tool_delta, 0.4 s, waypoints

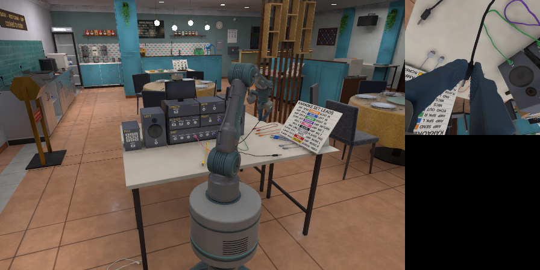R 384 479 1548, 7 93 37, -71 -22 67, 10. Base. Camera 1511, 0 36 93, 100 1 0

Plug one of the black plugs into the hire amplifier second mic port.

R487541421502500475490 B500500500
